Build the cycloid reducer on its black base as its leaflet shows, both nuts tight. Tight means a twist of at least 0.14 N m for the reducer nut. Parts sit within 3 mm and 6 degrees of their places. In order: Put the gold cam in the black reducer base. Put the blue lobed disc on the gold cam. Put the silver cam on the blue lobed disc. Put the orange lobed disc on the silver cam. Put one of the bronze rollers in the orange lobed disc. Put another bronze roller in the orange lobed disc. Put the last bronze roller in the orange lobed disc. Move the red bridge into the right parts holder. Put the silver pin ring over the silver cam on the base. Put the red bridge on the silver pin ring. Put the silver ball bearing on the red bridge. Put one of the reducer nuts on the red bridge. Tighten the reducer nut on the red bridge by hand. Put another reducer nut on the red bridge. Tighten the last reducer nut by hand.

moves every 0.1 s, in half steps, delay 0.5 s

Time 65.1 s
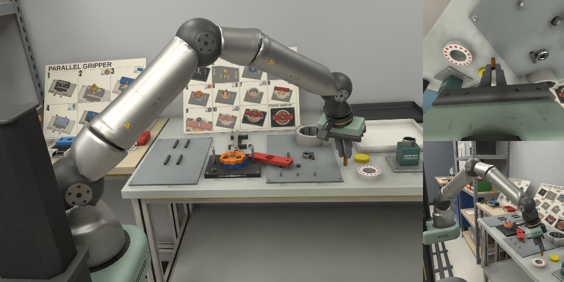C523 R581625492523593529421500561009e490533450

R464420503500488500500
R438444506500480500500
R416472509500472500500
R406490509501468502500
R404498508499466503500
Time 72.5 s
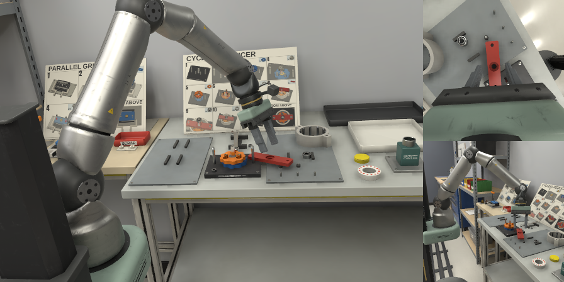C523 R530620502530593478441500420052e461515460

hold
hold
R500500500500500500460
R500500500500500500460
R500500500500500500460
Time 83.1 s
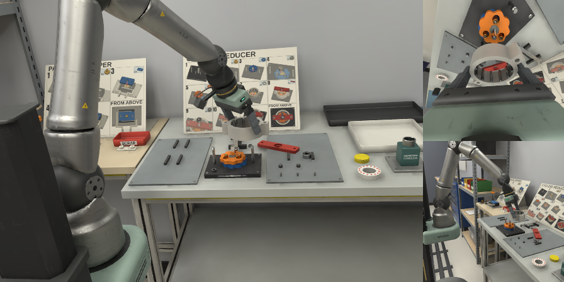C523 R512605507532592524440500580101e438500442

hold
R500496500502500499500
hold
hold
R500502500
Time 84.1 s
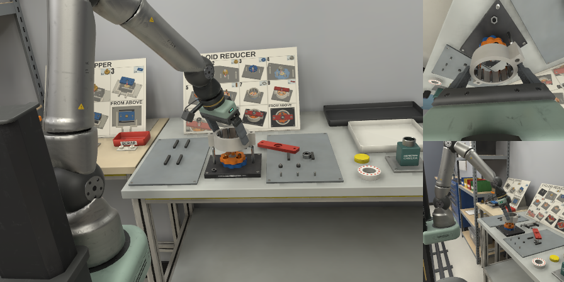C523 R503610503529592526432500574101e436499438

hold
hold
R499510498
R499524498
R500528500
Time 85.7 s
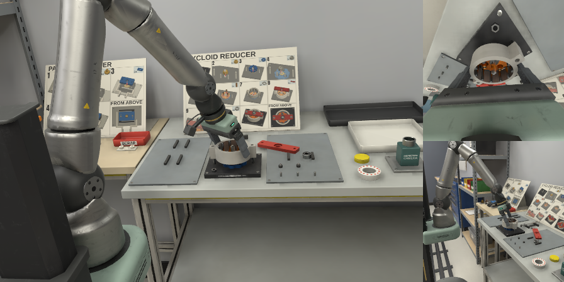C523 R503620503529592526432500574101e440501444

R499512498
R499508498
hold
R500500500
hold
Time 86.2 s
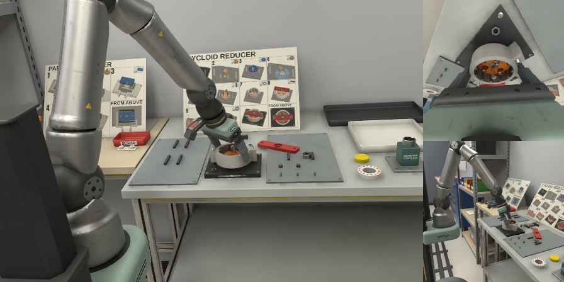C523 R504623503529592526432500574101e442502446

hold
R500502500500500500510
hold
hold
hold
hold
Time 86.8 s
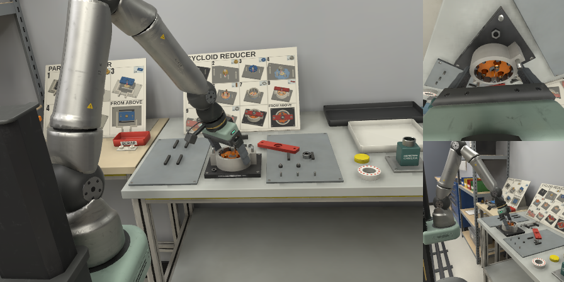C523 R503625503529592526433500574101e443503447

hold
R500484500
R500466500
R499446498
R503436501500504500492
R520434513500522500500
R541444529501540502488
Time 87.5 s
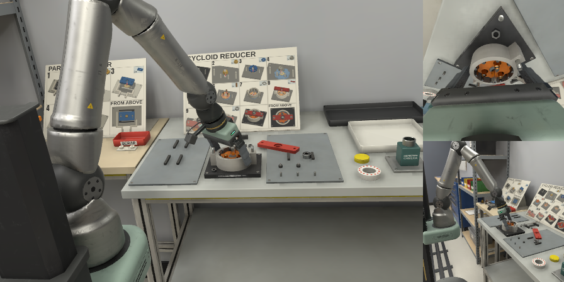C523 R503625503529592526433500574110e443503447

R554470537499554503500
R562494539499564503490
R562504544498568501500
R561504542500568500489
R561502542500568500500
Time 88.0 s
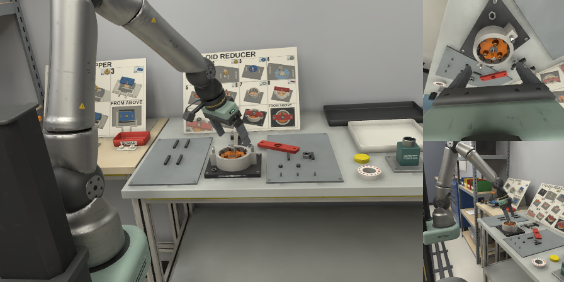C523 R506609505532592523442500581091e436500441

R561504542501566502493
R560512543501566502500
R558520540501564502492
R546538533500552500500
R534552524500538500500
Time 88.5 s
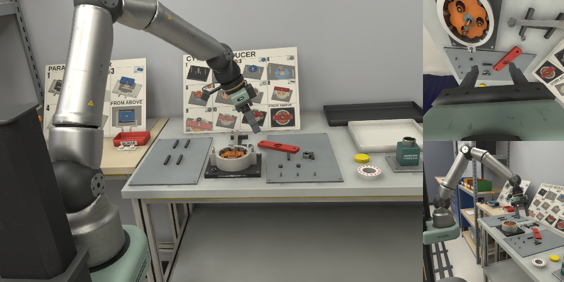C523 R523607516537593501500500600070e439509463

R518546514500522500500
R508534505502508499500
R500518500
R500506500500500500497
hold
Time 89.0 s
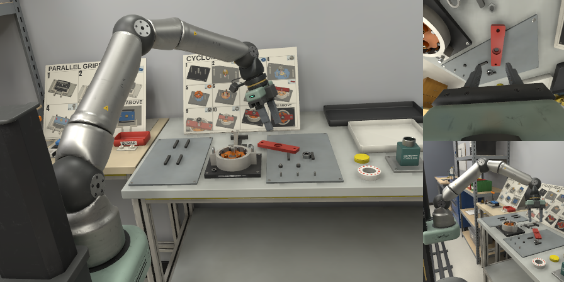C523 R538614527530593480554500584055e450530486

hold
hold
hold
R500518500
R500536500
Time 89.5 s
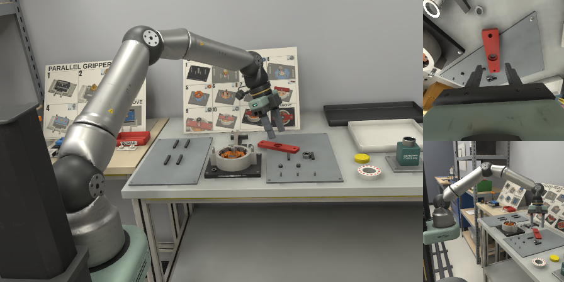C523 R540620528529593479560500580052e453537490

R500540500
R500534500
R500526500
R500516500
R500506500
hold
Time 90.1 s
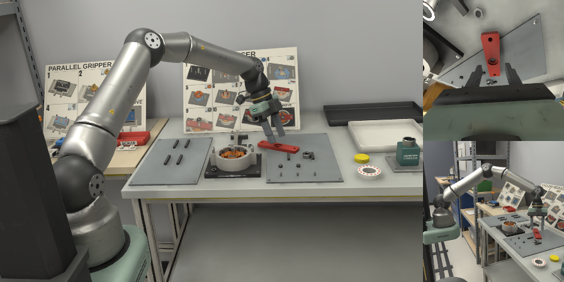C523 R540625528528593478560500580052e454539491

hold
hold
hold
R500500500500498500460
R500500500500498500460
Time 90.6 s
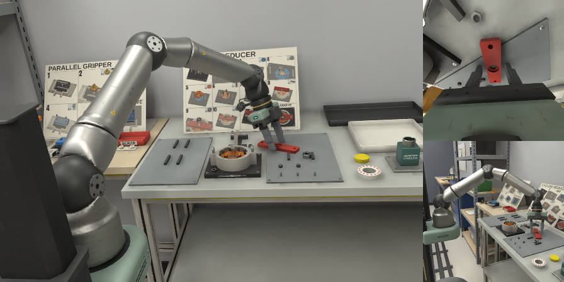C523 R540630528528593478560500580052e454541492

R500500500500500500467
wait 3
R500486500
R500470500
R500452500
R496438498
R484420489500494500500
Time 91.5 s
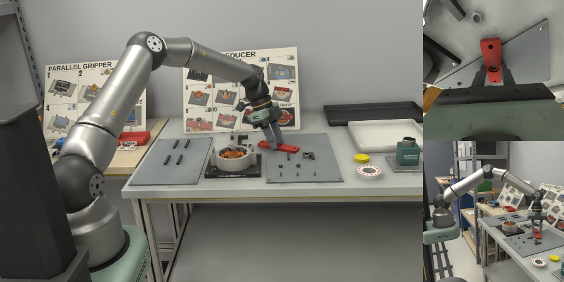C523 R540630528529593479559500580034e454541492

R466416476500486500500
R441442459500478500500
R422474447500470500500e438414430
R414492441498466501500e442418421
R411498440498466501500
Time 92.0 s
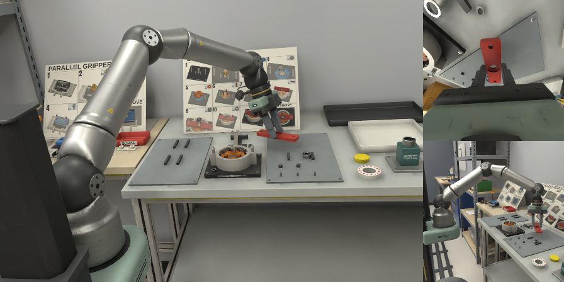C523 R539618527529593479559500581034e453537490

R416500444498466501500
R422502447498470501500
R441512459498478501500
R461522475500486500500
R482522490500492500500
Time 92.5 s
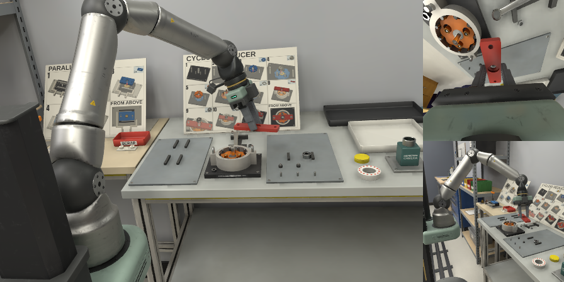C523 R520608514533593488536500593034e438515473

R495516496
R502510499
hold
hold
hold
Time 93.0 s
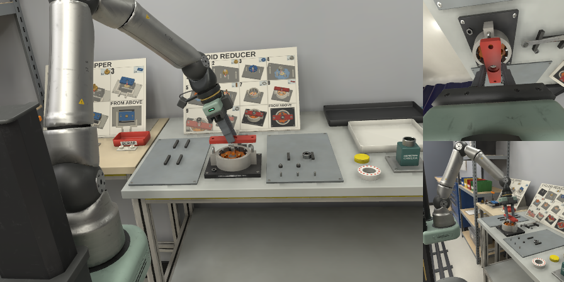C523 R504611504536593495514500599034e429504456

R498504501
R498510501
R500512500
R500508500
R500504500
hold
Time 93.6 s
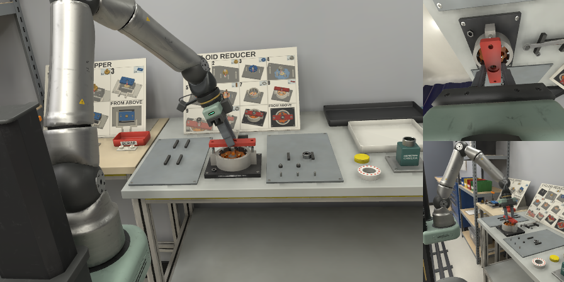C523 R504613503535593495513500599034e429504457

hold
hold
R500506500
R500512500
R500514500
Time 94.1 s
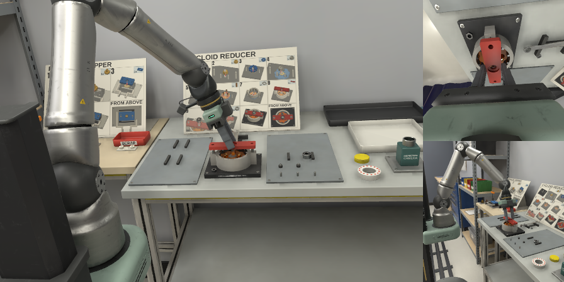C523 R503615503535593495513500599034e429505458

R500512500
R498510501
R498508501
hold
R500502500
hold
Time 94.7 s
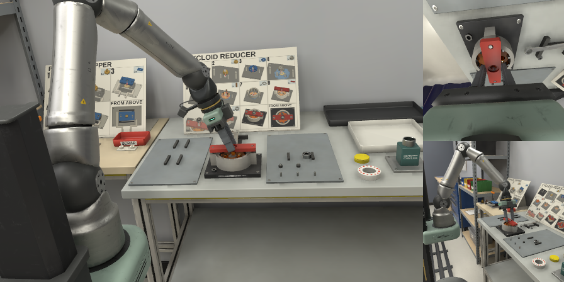C523 R504617503536593495513500599034e430506460

hold
R500500500500500500511
hold
hold
hold
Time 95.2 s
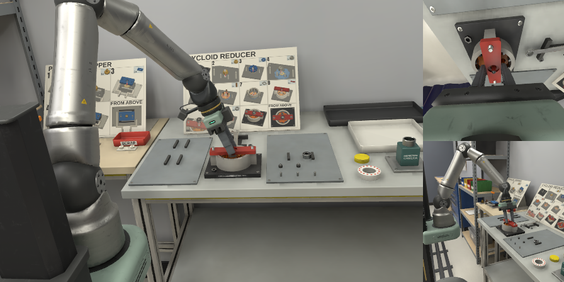C523 R503619503536593495513500599034e430506461

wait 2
R499476498
R504452500500498500500
R524444501500492500500
R553450505500486500500
R577470506500480500500
R591492507500476500500
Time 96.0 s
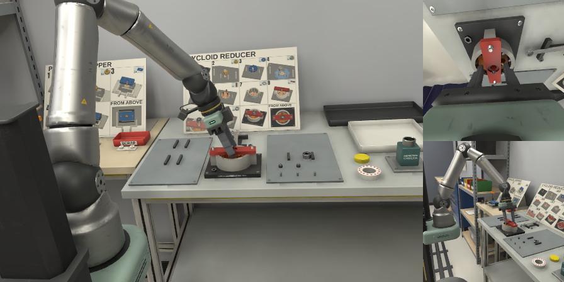C523 R503619503535593495513500599045e430506461

R600502509502474499500
R599502507502474499500
R599502507502474499500
R600504509501472497500
R596510506501472497500
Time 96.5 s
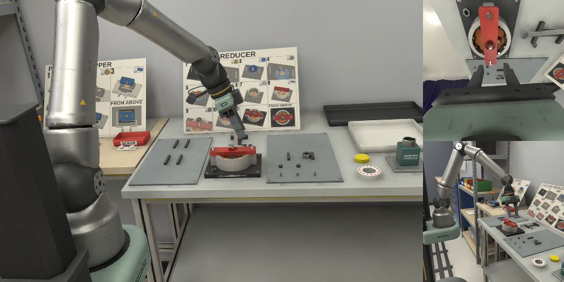C523 R514607504536593499503500600045e434504456

R590518508502474499500
R572534507502480499500
R547546504502488499500
R523542502502494499500
R510532501
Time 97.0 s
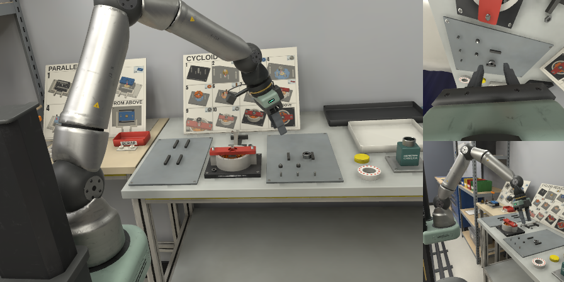C523 R542608506535593508478500597045e452511460

R501516502
hold
hold
hold
R500520500499500498500
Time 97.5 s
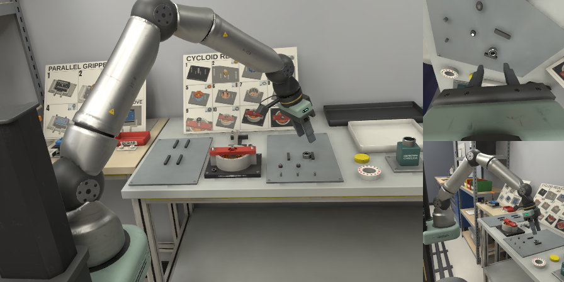C523 R558617507534593515462499593045e468520461

R498536501
R498542501
R500534500
R500526500
R500516500
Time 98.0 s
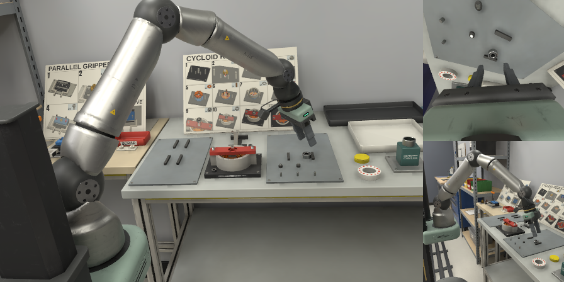C523 R558619508534593515462499593045e469520461

R500506500
R500502500
hold
hold
R500500500500500500460
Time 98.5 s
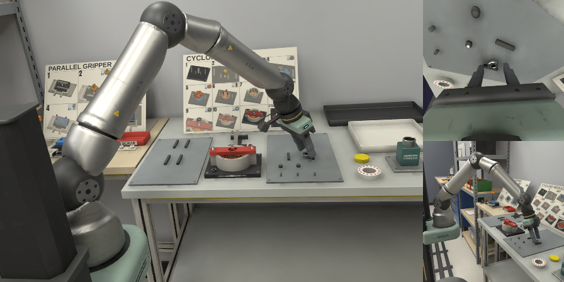C523 R558628508535593515462500593045e471524464

R500500500500500500460
R500500500500500500470
hold
hold
hold
R500486500
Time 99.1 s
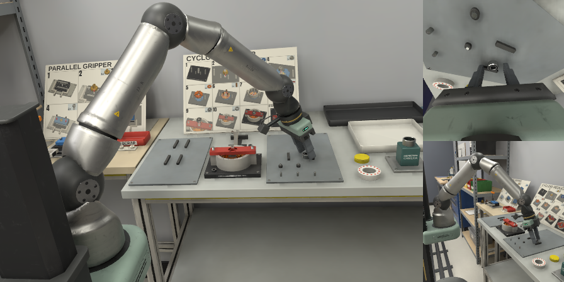C523 R558629508535593515462499593030e472524464

R500470500
R500452500
R497438499
R482422497498496501500
R460420496498492501500
R431444496500486500500
R407474494500482500500
